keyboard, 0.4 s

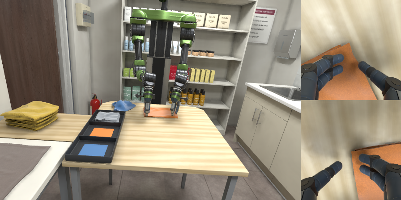R 14 494 1112, 0 100 0, 0 0 100, 31, tips 0 -25 145, 12 23 147, -12 23 147. L 201 491 1138, 1 100 0, -46 0 -89, 26, tips 0 22 146, 12 -21 147, -12 -21 146. Base. Camera 534, 3 34 94, 100 -8 0

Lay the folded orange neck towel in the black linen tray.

R> d9 r24 w5 e14 z25 thumb 0 -7 0 index 0 5 0 middle 0 5 0 L> d21 r33 w2 e6 x1
